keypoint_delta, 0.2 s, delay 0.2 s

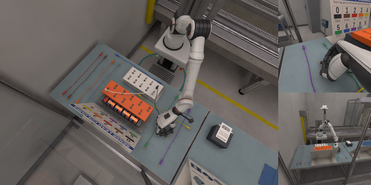R 238 1102 97, 10 84 -54, -98 -2 -21, 0, tips 25 50 154, 26 77 156, 9 62 95, -14 58 84, -30 58 76. Base. Camera 1113, 5 94 35, 100 -5 0

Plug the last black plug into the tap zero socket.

R501433501483513516487506507t500503499i501497498m500501499r499502498l500501499 B500500500
